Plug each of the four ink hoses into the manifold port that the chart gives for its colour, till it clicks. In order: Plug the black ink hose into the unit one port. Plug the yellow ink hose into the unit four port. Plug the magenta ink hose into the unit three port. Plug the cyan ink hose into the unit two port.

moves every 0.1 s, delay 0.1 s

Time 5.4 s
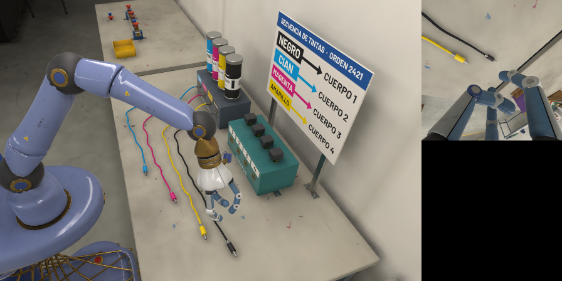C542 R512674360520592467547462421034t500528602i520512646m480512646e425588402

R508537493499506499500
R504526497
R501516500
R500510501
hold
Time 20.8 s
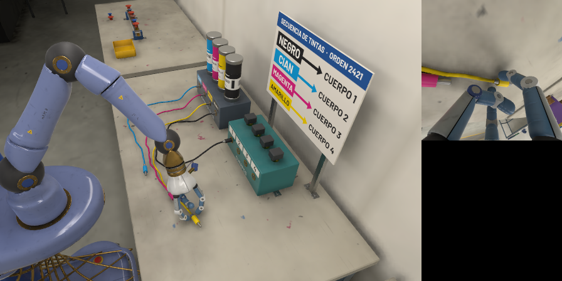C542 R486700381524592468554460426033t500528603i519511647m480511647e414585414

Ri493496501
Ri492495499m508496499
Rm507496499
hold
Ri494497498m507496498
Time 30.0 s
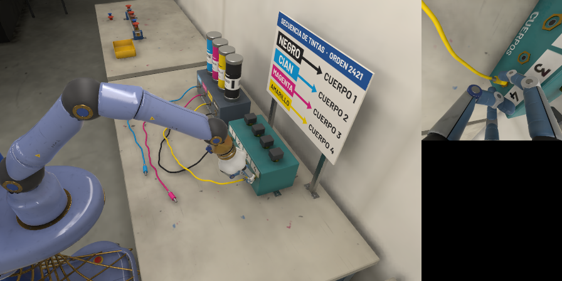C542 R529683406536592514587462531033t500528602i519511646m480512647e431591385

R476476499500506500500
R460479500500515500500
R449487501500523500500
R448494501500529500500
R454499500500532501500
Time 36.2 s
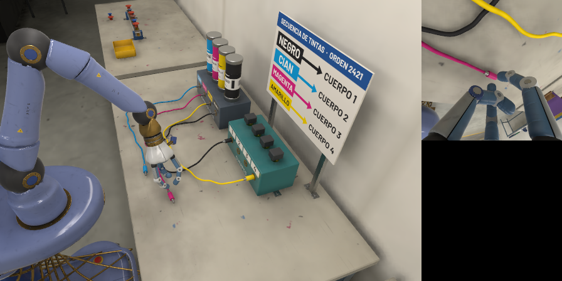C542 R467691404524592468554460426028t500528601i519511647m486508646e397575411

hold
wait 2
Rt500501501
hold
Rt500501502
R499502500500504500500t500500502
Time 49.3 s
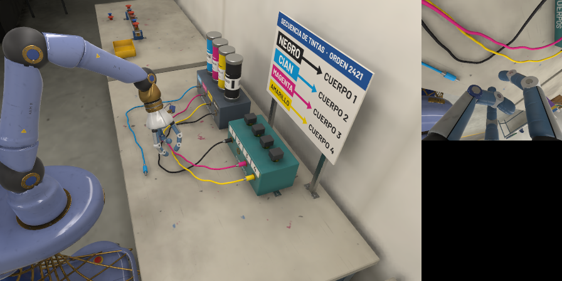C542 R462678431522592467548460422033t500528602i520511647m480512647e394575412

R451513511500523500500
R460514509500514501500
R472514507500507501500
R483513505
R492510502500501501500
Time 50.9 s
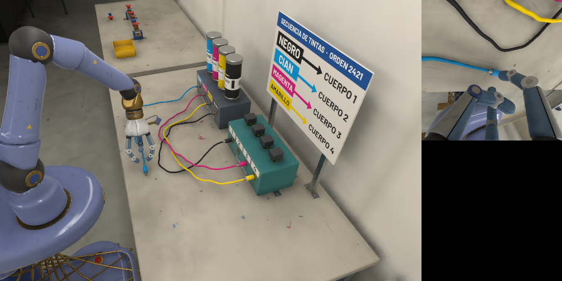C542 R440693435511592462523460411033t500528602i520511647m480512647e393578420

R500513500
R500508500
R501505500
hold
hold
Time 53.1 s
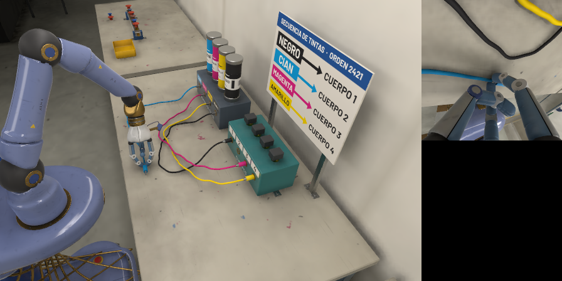C542 R440699435511592462523460411016t500527599i509504648m490504648e395580423

R502485500
R504482500
R505482500
R504488500
hold
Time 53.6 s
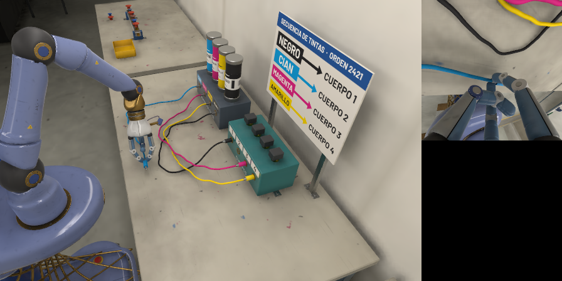C542 R441692435511592462523461411015t500527599i509504648m491504648e394578419

hold
hold
R503495498500497500500
R508490496500494500500
R515486494500490500500
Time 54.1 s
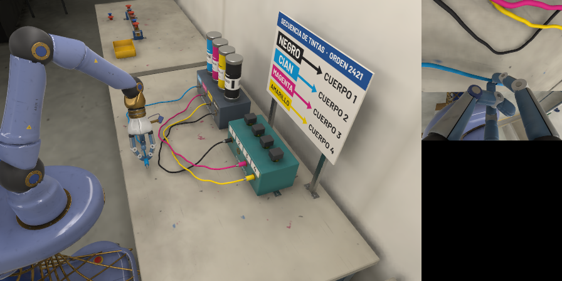C542 R443689434512592462527461412016t500527599i509504648m491504648e393577418

R522485492500487500500
R528487491500483500500
R531490491500479500500
R529493492500477500500
R527496492500477499500
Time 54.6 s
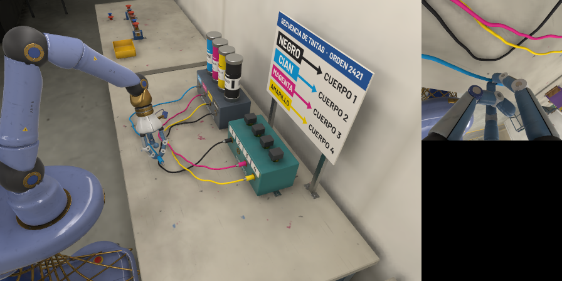C542 R458683430523592468554461425015t500527599i509504648m491504648e394575412

R524498493500477499500
R522499494500477500500
R521500495500478500500
R521500495501478500500
R521500496501477500500
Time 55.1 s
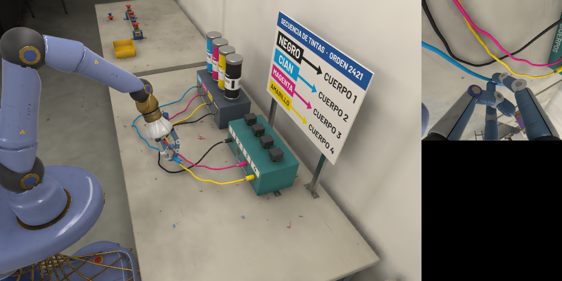C542 R470683428533592480579461453015t500527599i509504648m491504648e396574407

R521500497500477499500
R521501498500477499500
R522501498500478500500
R523501498501478500500
R525502499501477500500
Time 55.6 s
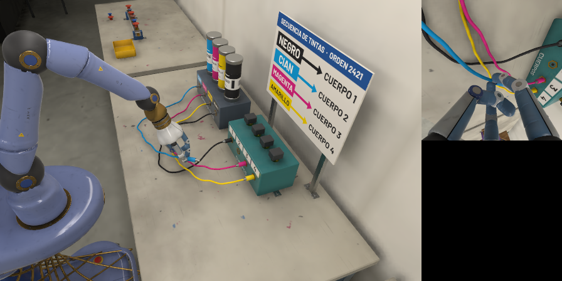C542 R482684428538592495591461488015t500527599i509504648m491504648e401574402

R527503501500477500500
R530504503500477500500
R536504505501478500500
R540504506501479500500
R539503507500485500500
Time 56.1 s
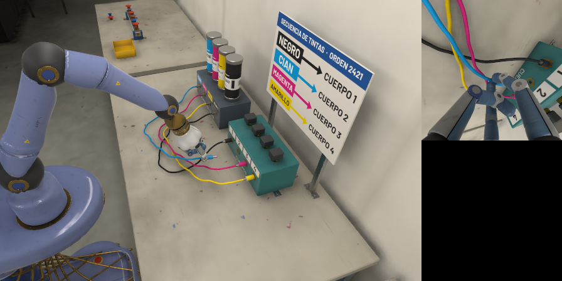C542 R499686430537592511589462524015t500527599i509504648m491504648e415579395

R534502508500491500500
R526501507
R518500505
R510500504
R505500503
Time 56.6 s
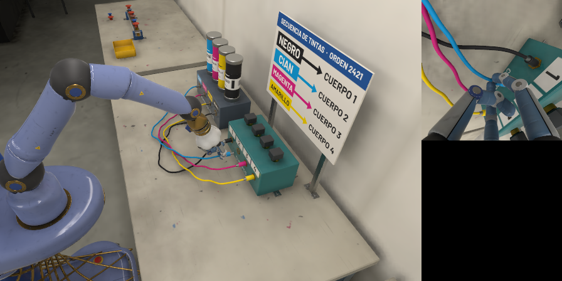C542 R512686434535593513587462531015t500527599i509504648m491504648e425586395

R502500501
hold
R500500500
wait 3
R503499503
R506499505
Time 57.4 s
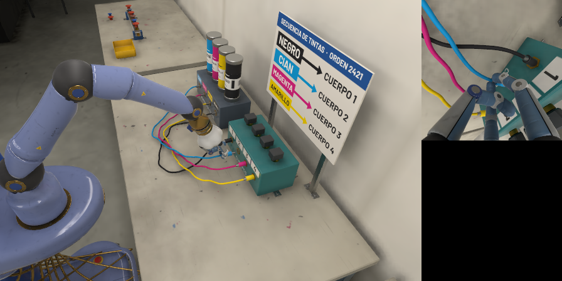C542 R513687434536592513587462531015t500527599i509504648m491504648e425587395

R507500504
R507500502
R506499501
R504498501
R503498500
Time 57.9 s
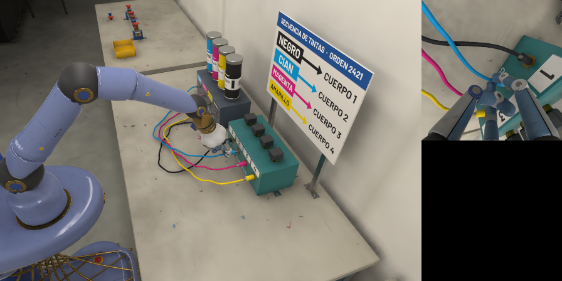C542 R516686436535593513587462531015t500527599i509504648m491504648e427589396

R504498500
R505499501
R507500502
R509500503
R510500503
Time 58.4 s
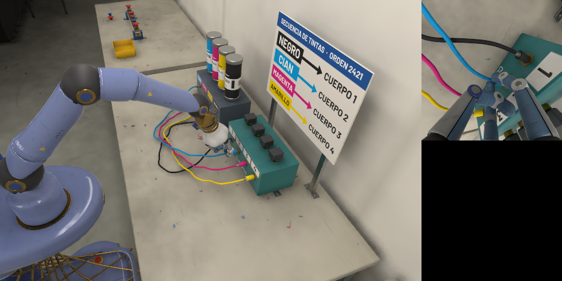C542 R518686436535593513587462531015t500527599i510502648m491502648e429590396

R510500503
R510500503
R509500504
R508499504
R506500502
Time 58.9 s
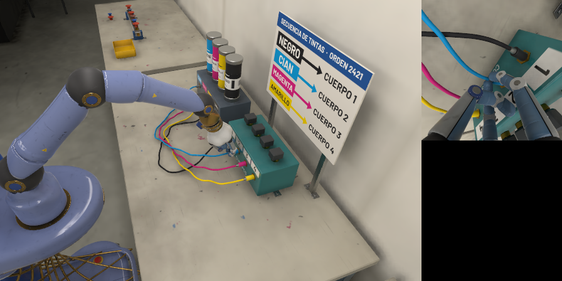C542 R521686437535593513587463531015t500527599i510497646m491497646e431592397

hold
R500500500
R496500499
R494500498
R494500498
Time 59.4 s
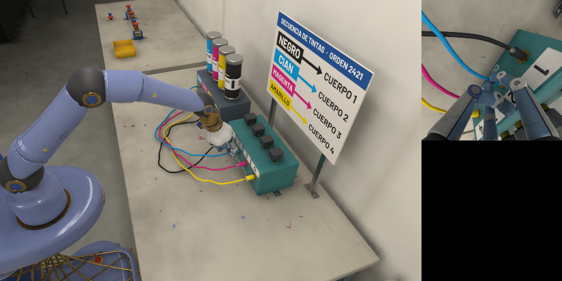C542 R520686437535593513587462531014t500527599i510500647m491500647e430591397

R496500498
hold
hold
R499499500i507504500m493504500
hold
Rt500500501m493503500
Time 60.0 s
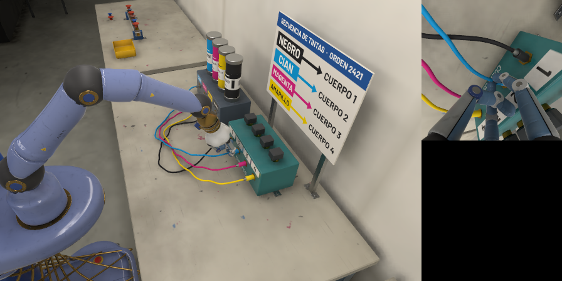C542 R519686436536592513587462531017t500527599i510505648m490505648e429590396

Rt500501501i508504500m493504499
Rt500501501i505503499m494504499
Rt500501502m496503499
hold
hold
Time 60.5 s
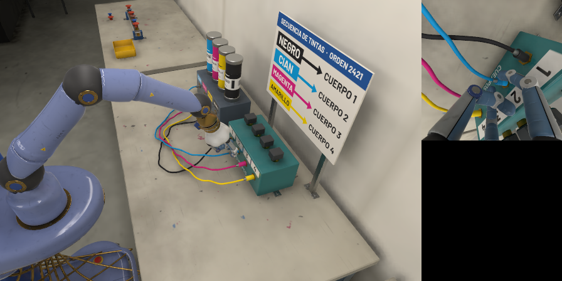C542 R519686436536592513587462531033t500529602i520511647m480511647e429590396

hold
Ri500501500
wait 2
R498493499t500488521i495498500m504498500
R497486499t500452543i500500499m500501500
R494477498t500449538i506503500m494504500
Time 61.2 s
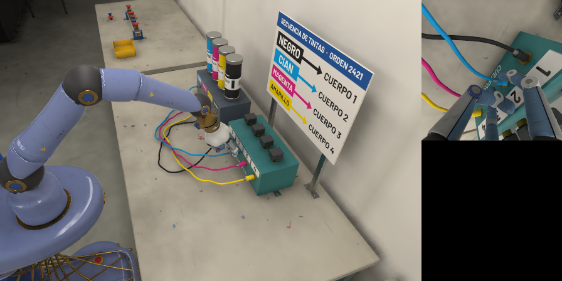C542 R518684436536592513587462531027t500522616i518511647m482510647e428589396

R490471497t500454520i512507500m488507500
R484465494t500471505i515509500m485508500
R478463491t500478501i516509500m484509500
R472464489t500484500i514508500m486508500
R467468489t500489500
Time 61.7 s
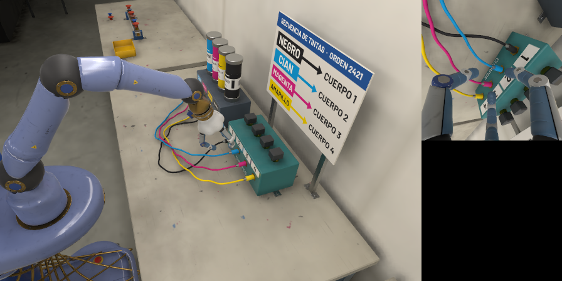C542 R511668433536592514587461531066t500459646i535521647m464520647e415579392

R463474488
R461481487
R465487488
R472492490
R481496493
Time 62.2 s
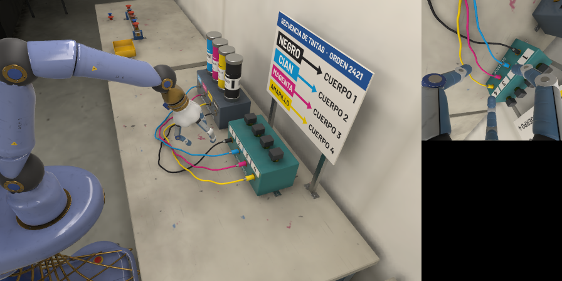C542 R494657427537592514587461531081t500451646i542524647m458524647e399571388

R488498495
R494499498
hold
hold
hold
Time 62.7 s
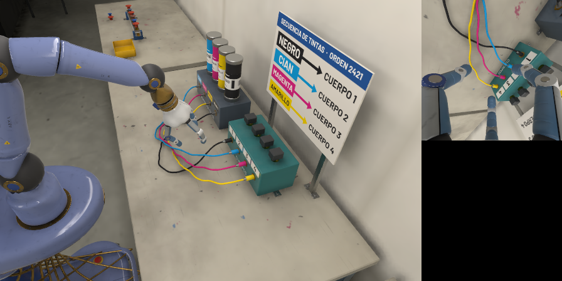C542 R488656425536592513587462531081t500451646i542524647m458524647e393569387

hold
hold
hold
hold
hold
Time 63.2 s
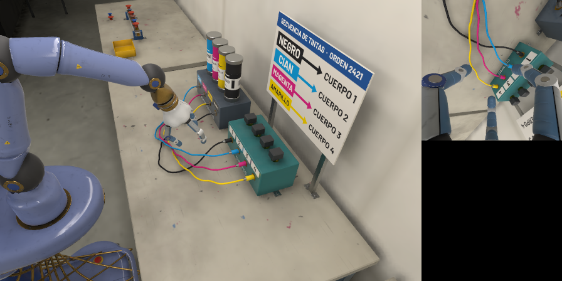C542 R488656425536592513587462531081t500451646i542524647m458524647e393569387

hold
hold
hold
hold
hold
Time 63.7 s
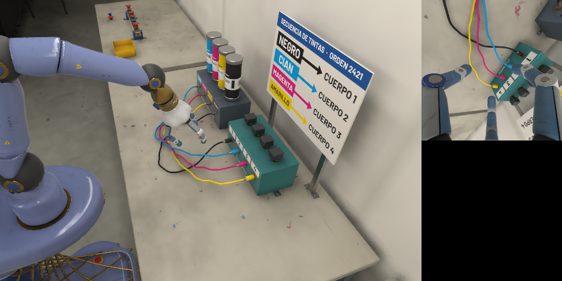C542 R488656425536592513587462531081t500451646i542524647m458524647e393569387

done
